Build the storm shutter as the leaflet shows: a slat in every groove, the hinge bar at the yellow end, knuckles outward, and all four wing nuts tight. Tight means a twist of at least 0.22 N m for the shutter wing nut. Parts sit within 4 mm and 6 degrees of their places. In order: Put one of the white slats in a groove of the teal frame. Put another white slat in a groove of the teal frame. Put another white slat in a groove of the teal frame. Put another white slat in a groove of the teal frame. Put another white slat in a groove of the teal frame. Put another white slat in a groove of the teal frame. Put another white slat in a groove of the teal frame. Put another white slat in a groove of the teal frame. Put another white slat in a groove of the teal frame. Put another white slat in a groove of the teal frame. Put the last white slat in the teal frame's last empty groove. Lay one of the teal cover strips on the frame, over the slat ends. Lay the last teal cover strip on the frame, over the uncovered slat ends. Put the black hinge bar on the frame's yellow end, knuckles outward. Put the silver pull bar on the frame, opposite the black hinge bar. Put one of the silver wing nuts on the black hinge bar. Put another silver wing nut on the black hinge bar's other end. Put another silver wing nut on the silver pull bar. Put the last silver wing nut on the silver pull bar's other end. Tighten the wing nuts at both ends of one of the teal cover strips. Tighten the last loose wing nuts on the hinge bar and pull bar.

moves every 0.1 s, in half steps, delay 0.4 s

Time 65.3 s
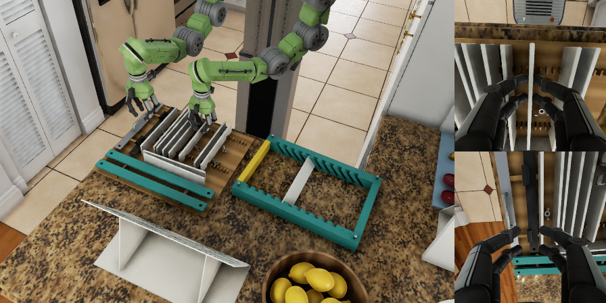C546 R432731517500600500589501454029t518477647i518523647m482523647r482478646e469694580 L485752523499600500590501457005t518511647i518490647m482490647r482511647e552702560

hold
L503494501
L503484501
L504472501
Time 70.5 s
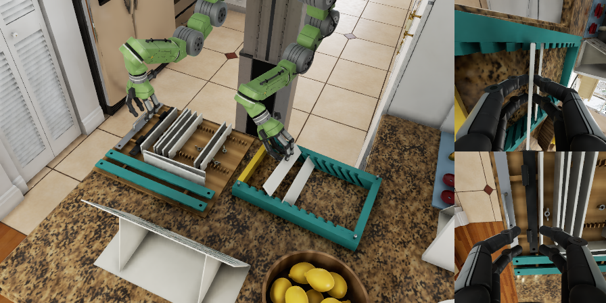C546 R432731517499600500589501454029t518477647i518523647m482523647r482478646e470694580 L561748483558571461563430466002t518510646i518492646m482492647r482509647e574702568

L517520488
L512516492t500490495i500513494m500515492r500484493
L507508496t500497499i500505499m500505498r500495498
Lt500501500i500499500m500499500r500501500
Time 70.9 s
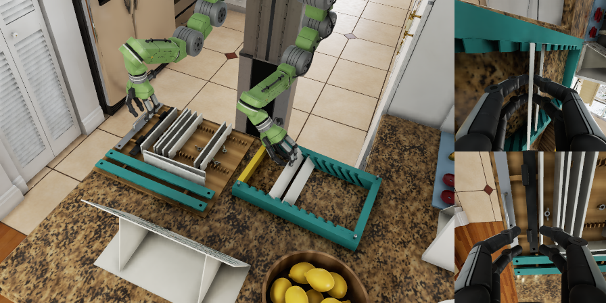C546 R432731517499600500589501454029t518477647i518523647m482523647r482478646e470694580 L565753481561571465563430466002t518510646i518492646m482492647r482509647e573703565

Lt500501500m500499500r500501500
Lt500501500i500498500m500498500r500501500
Lt500502500i500498500m500498500r500502500
hold
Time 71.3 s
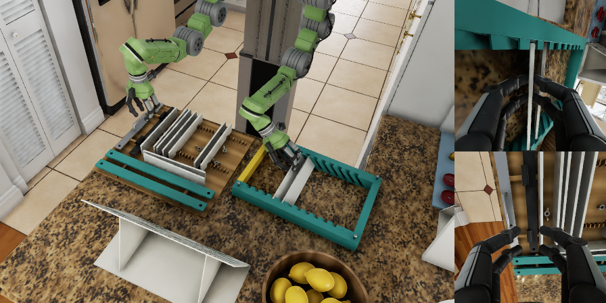C546 R432731517499600500589501454029t518477647i518523647m482523647r482478646e470694580 L568756479561571466563430466003t518510647i518491647m482491647r482510647e573704564

hold
Li500498500m500498500
hold
hold
R495498512500502500500 L492490507
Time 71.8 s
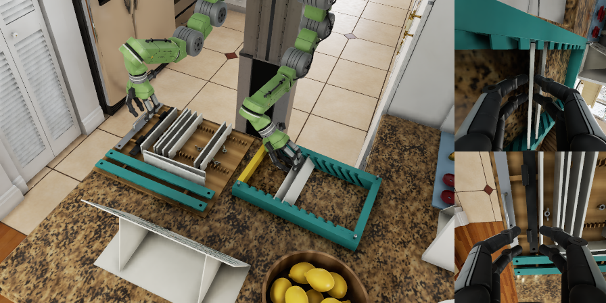C546 R432731517499600500589501454029t518477647i518523647m482523647r482478646e470694580 L567756479561571466563430466010t518514647i518488647m482487647r482513647e573704564

R487498525500506500500 L481480512
R477498541500512500500e497494524 L472466517
R467498554500516500500e498486534 L466452519
R455500571500520500500e494484542 L466440519
R446502582500524500500e494484546 L466438519t500502500i500498500m500498500r500502500
R439500593500528500500e494482548 L457448522503500503500i500497500r500503500
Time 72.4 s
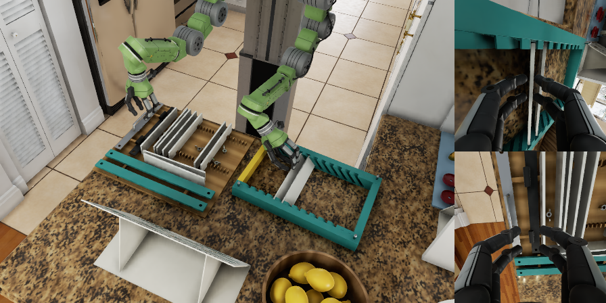C546 R431731519499600500588501452029t518477647i518523647m482523647r482478646e469694581 L565754480561572466563430466011t518513647i518487647m482487647r482513647e573703564

R438500597500528500500 L443468526507498508500t500502500
R438500595501528502500 L423484535509498514500
R440498588503526501500 L404494543510498518500
R447496578502522499500 L393500546510498520500
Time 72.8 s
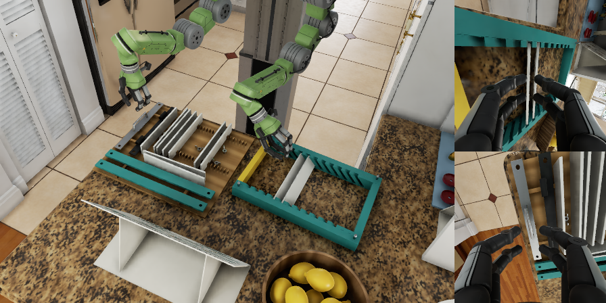C546 R420731536500600500578500437029t518477647i518523647m482523647r482478646e468690593 L557741484560572465563430466013t518515647i518486647m482486647r482514647e570697564

R456496566502520499500 L389498547513498521500
R466496553501516502500 L392496551513498521500
R478496543501512502500 L397494553511498522500
R487496531501508502500 L400496555512498524500e458478492
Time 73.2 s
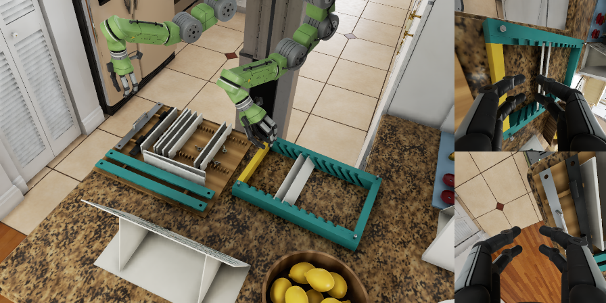C546 R408731553500600500565500424029t518477647i518523647m482523647r482478646e466690599 L541738491554578470569438463016t518516647i518484647m482485647r482516647e565694562

R494496521501506502500 L400498555514498523500e456480493
R499498511 L395498552514498523500e449490491
L390500549512498524500
L387498548512498524500
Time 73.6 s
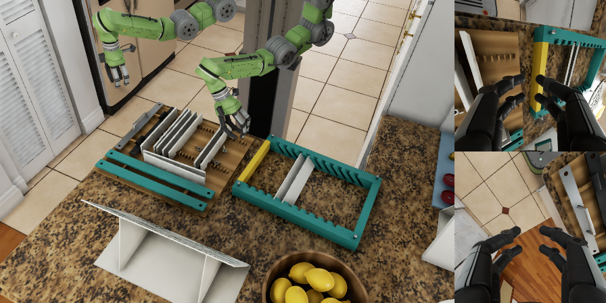C546 R399731565500600500555500417029t518477647i518523647m482523647r482478646e464689603 L517738502543587477578451460016t518516647i518484647m482485647r482516647e555690559

L385496549512498524500
L390494551510498524500
L397492553510498524500
L408494548510498524500
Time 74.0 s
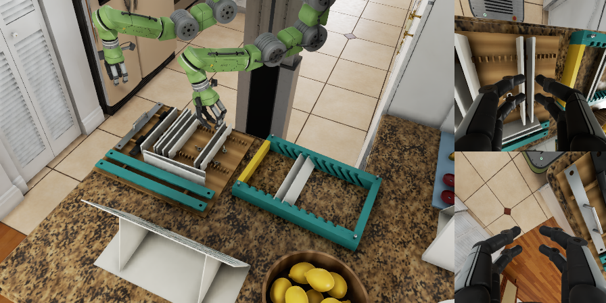C546 R398731568499600500553500415029t518477647i518523647m482523647r482478646e464690604 L494738514529595486584468457016t518516647i518484647m482485647r482516647e544687558

Re497498499 L416498541509498522500e460494500
L429504533508498518500
L441514527507500515500
L461528516504500511500
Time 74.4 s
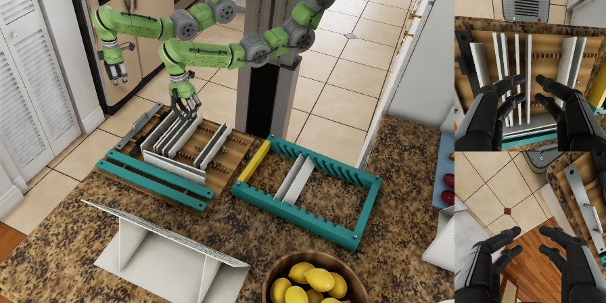C546 R398731568499600500553500415029t518477647i518523647m482523647r482478646e464690604 L469737525515599493589484457016t518516647i518484647m482485647r482516647e531688557

L477538507502500508500
L490534503502500506500
L500524500
hold
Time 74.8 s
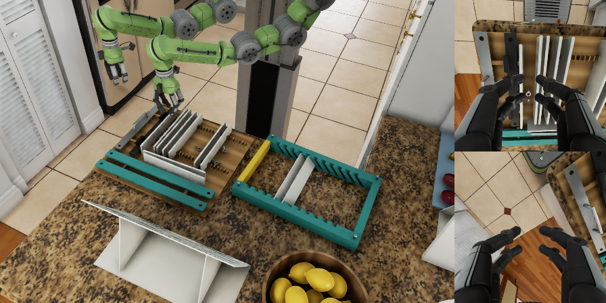C546 R398731568499600500553500415029t518477647i518523647m482523647r482478646e464690604 L452738533504600499590497457016t518516647i518484647m482485647r482516647e523686557

L504502501
L503500501
hold
hold
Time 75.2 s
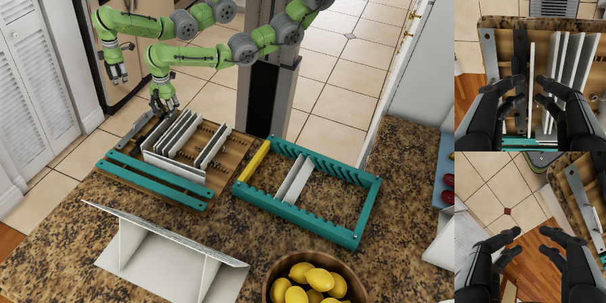C546 R398731568499600500553500415029t518477647i518523647m482523647r482478646e464690604 L449745534501600501590500457016t518516647i518484647m482485647r482516647e522688557

L504506501
L506516500498500501500
L507522502
L505522503
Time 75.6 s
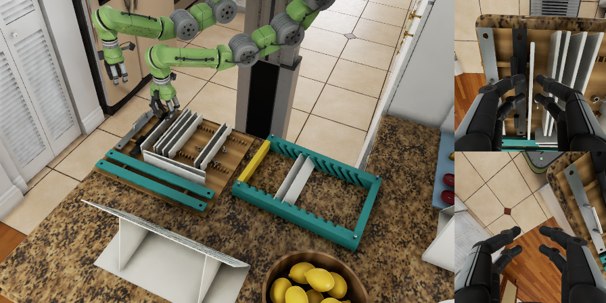C546 R398731568499600500553500415029t518477647i518523647m482523647r482478646e464690604 L449746534500600501590500457016t518516647i518484647m482485647r482516647e522689558

L503518503
L503512503
L503506501
hold
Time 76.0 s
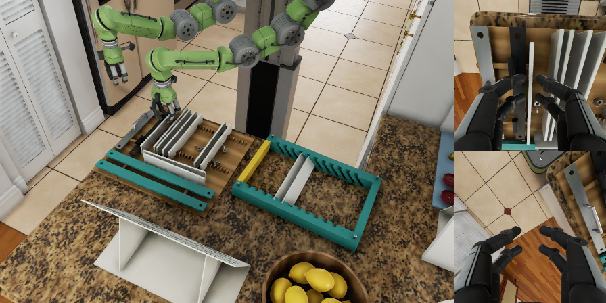C546 R398731568499600500553500415029t518477647i518523647m482523647r482478646e464690604 L449751534500600500590500457016t518516647i518484647m482485647r482516647e523691558

hold
Lt500497500i500504500m500504500r500496500
Lt500495500i500506500m500506500r500494500
Lt500495500i500506500m500506500r500494500
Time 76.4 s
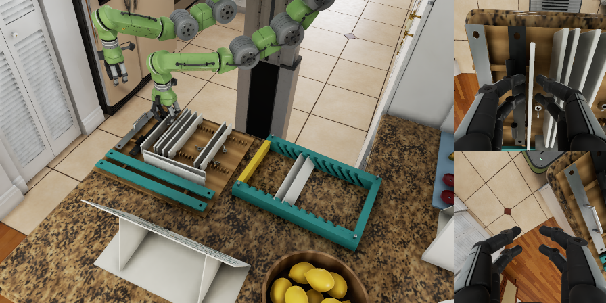C546 R398731568499600500553500415029t518477647i518523647m482523647r482478646e464690604 L449753534500600500590500457016t518516647i518484647m482485647r482516647e523691558

Lt500495500i500506500m500506500r500493500
Lt500495499i500506499m500504499r500493499
Lt500498499i500503498r500496498
Lt500494497i500510495m500512495r500490495
Lt500489494i500517491m500519490r500483491
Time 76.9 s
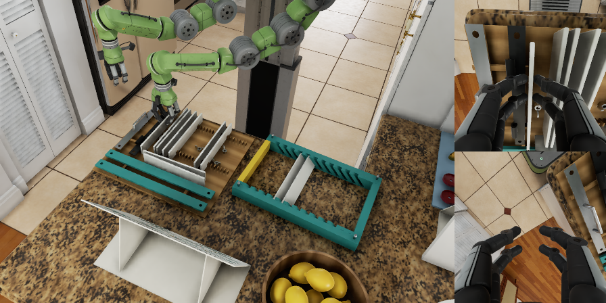C546 R398731568499600500553500415029t518477647i518523647m482523647r482478646e464690604 L449753534500600500590500457007t518512647i518489647m482489647r482511647e523691558

L503496501t500486493i500521489m500522488r500479489
L503488501i500520490m500521489
L504478499
L504466501
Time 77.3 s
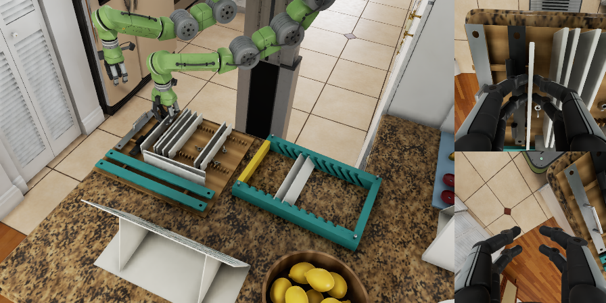C546 R398731568499600500553500415029t518477647i518523647m482523647r482478646e464690604 L449753534500600500590500457003t518510646i518491647m482491647r482509647e523691558

L504458501
L504454501
L506458500
L504466501
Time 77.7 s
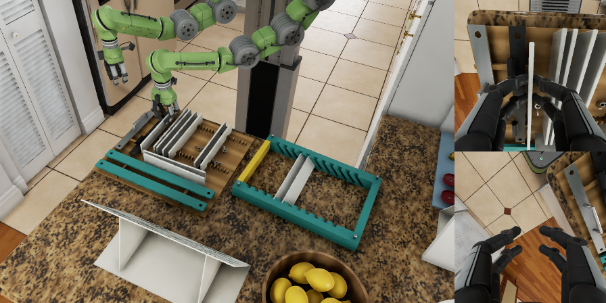C546 R398731568499600500553500415029t518477647i518523647m482523647r482478646e464690604 L449751534500600500590500457002t518509646i518491646m482491647r482509647e523691558

L503478501
L503488501
hold
hold
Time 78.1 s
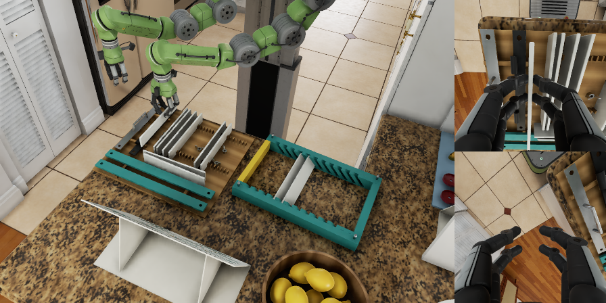C546 R398731568499600500553500415029t518477647i518523647m482523647r482478646e464690604 L450742534499600500590500457002t518509646i518491646m482491647r482509647e523688558

hold
hold
hold
L504498501
hold
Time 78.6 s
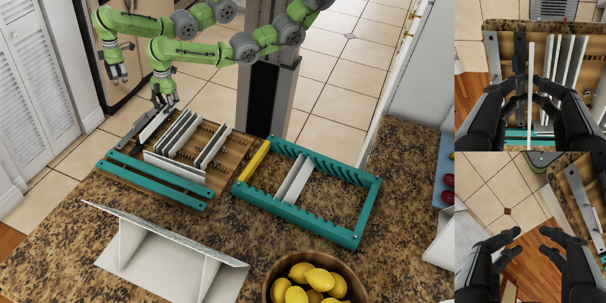C546 R398731568499600500553500415029t518477647i518523647m482523647r482478646e464690604 L450739534500600500590500457002t518509646i518491646m482491647r482509647e523687558

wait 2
L506484500
L510472497499500498500
L522472491497502497500
L539478484496502493500
L563490474492502488500
L584498467490502482500
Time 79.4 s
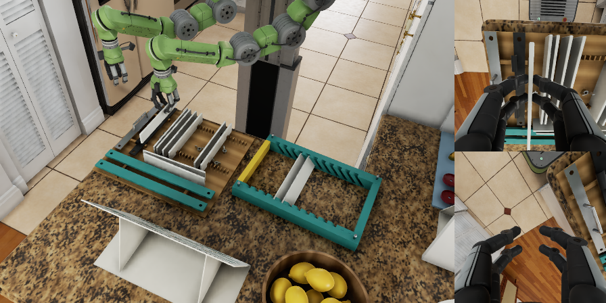C546 R398731568499600500553500415029t518477647i518523647m482523647r482478646e464690604 L450737533500600500590500457002t518509646i518491646m482491647r482509647e523687558

L597502463489502478500
L604500459486502477500
L610500455486502475500e549486503
L613500454486504475500e552476505
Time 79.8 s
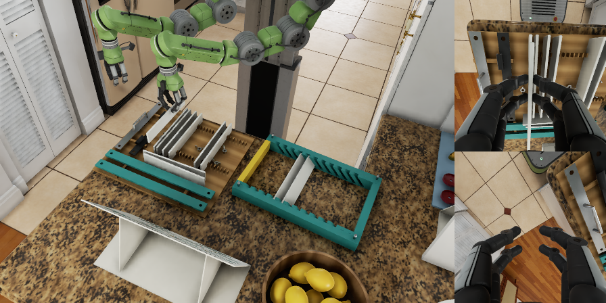C546 R398731568499600500553500415029t518477647i518523647m482523647r482478646e464690604 L463734528508600494589490456002t518509646i518491646m482491647r482509647e529687558

R503498501500500500500 L613500452486504475500e552480505
L615502451486502475500e550492505
L613502452486502475500e549498508
L614504456485502473500
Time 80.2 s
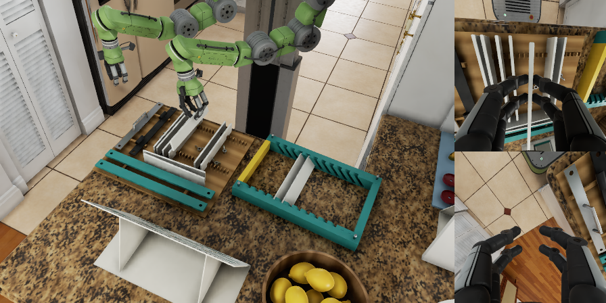C546 R398731568499600500553500415029t518477647i518523647m482523647r482478646e464690604 L482734519521597486586475456002t518509646i518491646m482491647r482509647e538686558

L613504458486504475500
L615502458484504476500
L611500454484502476500e546522513
Re499500498 L605498452486502477500e539530511
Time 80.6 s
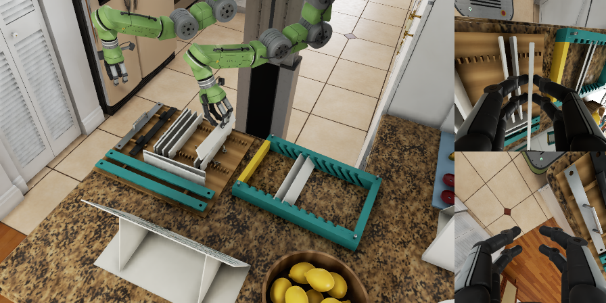C546 R398731568500600500553500415029t518477647i518523647m482523647r482478646e464689604 L507734508536590476579457458002t518509646i518491646m482491647r482509647e550684560

L594498458487502479500
L583502463488502483500
L564514471491502486500
L550526478493502490500
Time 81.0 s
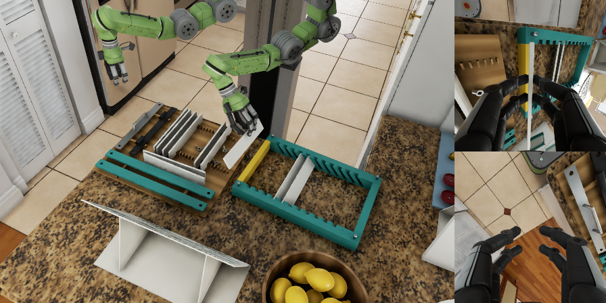C546 R398731568500600500553500415029t518477647i518523647m482523647r482478646e464689604 L530734498550580466570440461002t518509646i518491646m482491647r482509647e561688564

L533534485
L522538491
L515532493
L511522496
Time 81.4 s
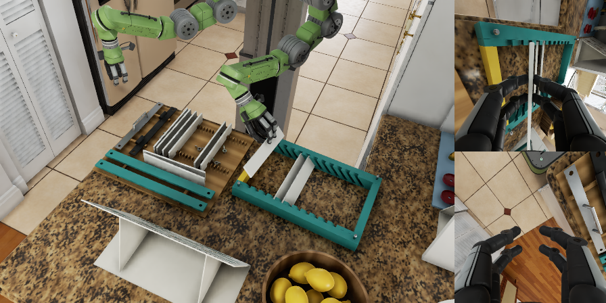C546 R398731568500600500553500415029t518477647i518523647m482523647r482478646e464689604 L546736491557572460562430464002t518509646i518491646m482491647r482509647e568693566

L506510498
Li500519491r500479489
hold
hold
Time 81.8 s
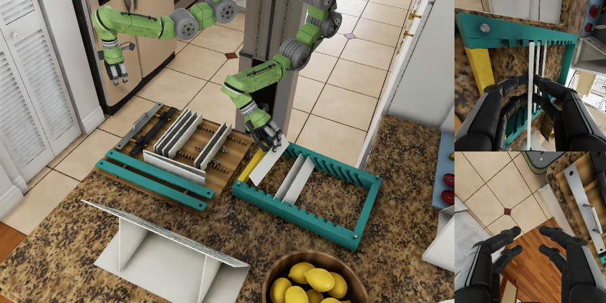C546 R398731568500600500553500415029t518477647i518523647m482523647r482478646e464689604 L550743488558570459561429465002t518509646i518491646m482491647r482509647e570697567

L507500502500498500500
L511502503
L511502501
L508502500
L510504499
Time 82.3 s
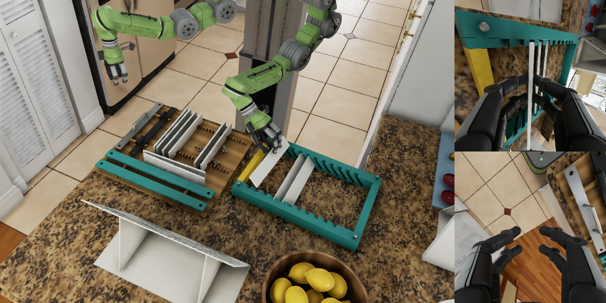C546 R398731568500600500553500415029t518477647i518523647m482523647r482478646e464689604 L551744488558570459561429465002t518509646i518491646m482491647r482509647e571698567

L512508498
L514510498
L516510499
L514510498502498499500
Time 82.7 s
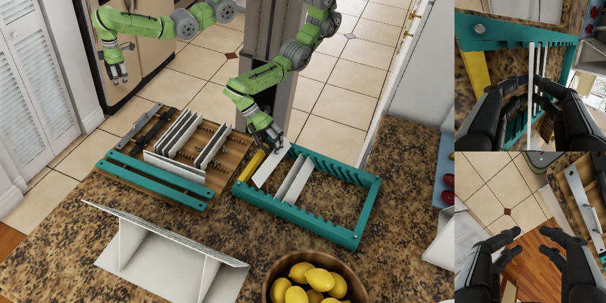C546 R398731568500600500553500415029t518477647i518523647m482523647r482478646e464689604 L552745488559570460561429466002t518509646i518491646m482491647r482509647e571698567

L513512494502496499500
L516518491503494497500
L520524490503494497500
L526528490504496499500
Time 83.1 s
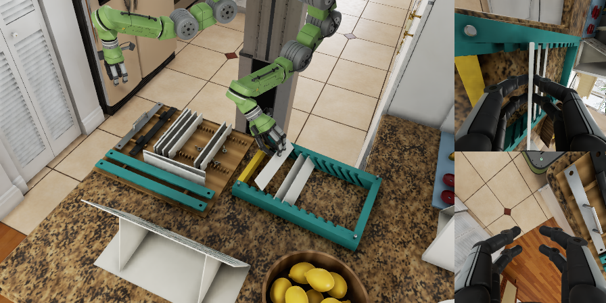C546 R398731568500600500553500415029t518477647i518523647m482523647r482478646e464689604 L555747487559570460561429466002t518509646i518492646m482491647r482509647e572699568

L528528489504498501500i500517493m500522489
L529528493
L528526495t500490496i500513495m500516493r500484493
L527526493t500497499i500505498m500506498r500495498
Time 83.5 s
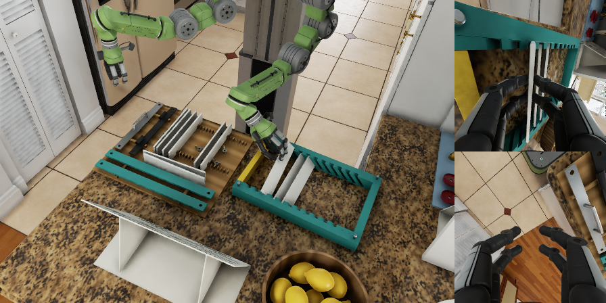C546 R398731568500600500553500415029t518477647i518523647m482523647r482478646e464689604 L557750485562570464561428467001t518509646i518492645m482491647r482509647e570700565

L525524492502498499500t500501500i500500499m500499500r500501501
Lt500501500i500499500r500501500
Lt500501500i500498500m500498500r500501500
Lt500502500r500501500
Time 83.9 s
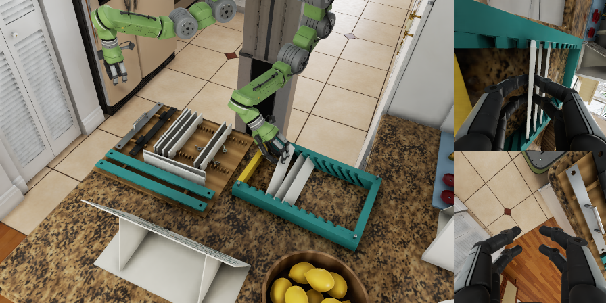C546 R398731569500600500553500415029t518477647i518523647m482523647r482478646e464689604 L559752484562570465561429466002t518510646i518492646m482491647r482509646e570701563

Li500499500m500499500
Lt500500499r500501500
hold
Lt500499500i500499500m500498500r500502500
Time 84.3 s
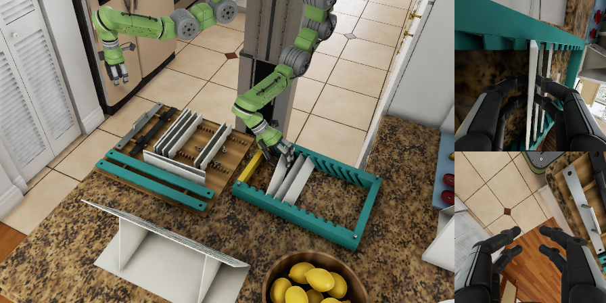C546 R399731567499600500553501415029t518477647i518523647m482523647r482478646e464689604 L562755482563570466562429466006t518512646i518489646m482489647r482511647e571702563

Lt500500501
Li500499500
hold
hold
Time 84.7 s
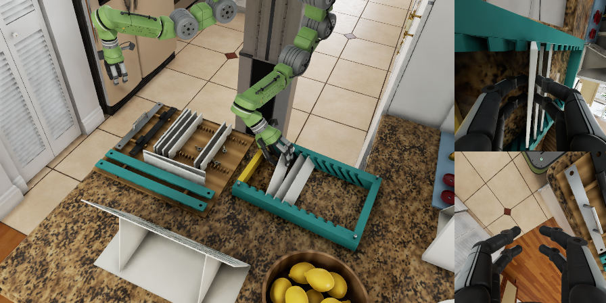C546 R398731568500600500553500415029t518477647i518523647m482523647r482478646e464689604 L561754483563570466561429466008t518512646i518489646m482488647r482512647e571702564

Lt500501500i500499501
L501500504
L501500502
hold
hold
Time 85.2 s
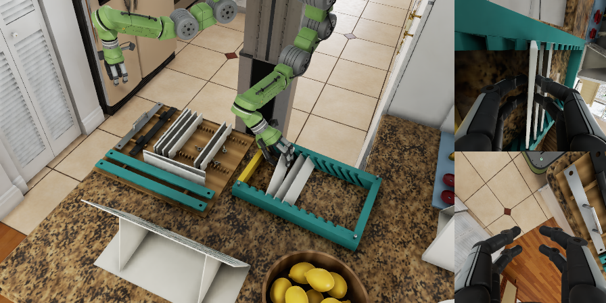C546 R398731568500600500553500415029t518477647i518523647m482523647r482478646e464689604 L562755482563570466561429466009t518512647i518488646m482486647r482513647e571702564

hold
L494492506t500502500i500498500m500498500r500502500
L487484511
L481476512r500502500
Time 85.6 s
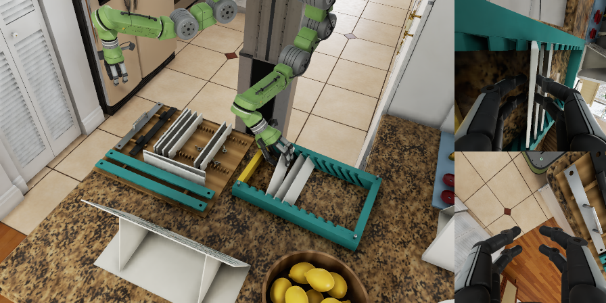C546 R398731568500600500553500415029t518477647i518523647m482523647r482478646e464689604 L561755483563570466561429466011t518513647i518487647m482486647r482513647e571702564

L478472515
L477470520503498497500e486478494
Re497506497 L483472524507492496500e481474487
L491476526512488492500e476470478
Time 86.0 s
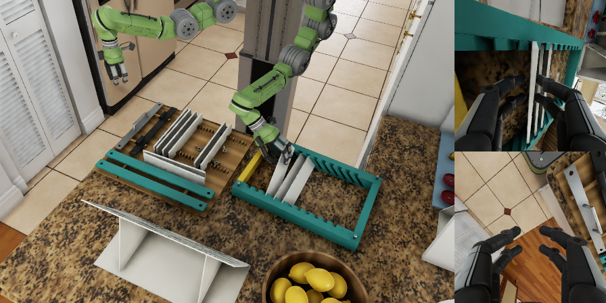C546 R398731568500600500553500415029t518477647i518523647m482523647r482478646e464689604 L559752484563570466561429466014t518515647i518485647m482485647r482515647e570701564

L501484525515484489500
L505488517513486489500
L506494511510490493500
L504496507505494496500
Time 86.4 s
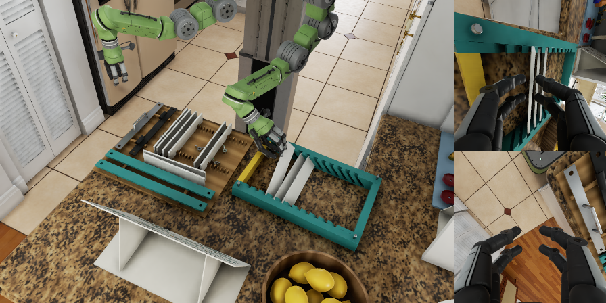C546 R398731568500600500553500415029t518477647i518523647m482523647r482478646e464689604 L555746489565570470561428466014t518515647i518485647m482484647r482515647e568697563

hold
hold
R503498501
hold
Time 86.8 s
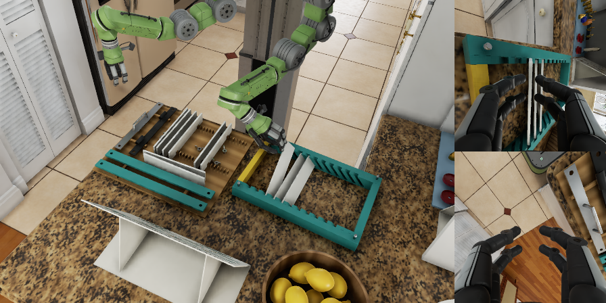C546 R398731568500600500553500415029t518477647i518523647m482523647r482478646e463690604 L555744492572567482559427465014t518515647i518485647m482484647r482515647e564692559

hold
L504500499
hold
L504500501
hold
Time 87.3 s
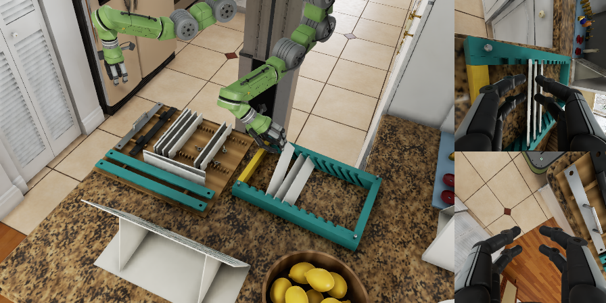C546 R398731568500600500553500415029t518477647i518523647m482523647r482478646e463690604 L555744492572567483559427465014t518515647i518485647m482484647r482515647e563692558

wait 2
L505506496
L510514493503500501500
L514516491
L515514495
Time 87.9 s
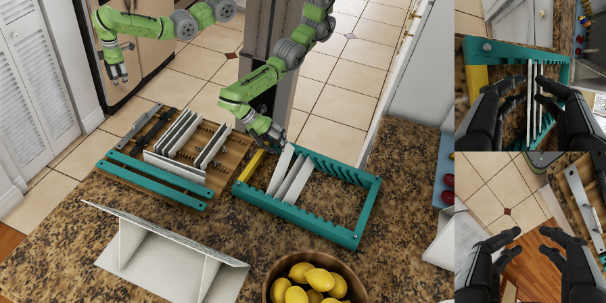C546 R398731568500600500553500415029t518477647i518523647m482523647r482478646e463690604 L556744492572567483559427465014t518515647i518485647m482484647r482515647e563692558

L516512497
L515510500
hold
hold
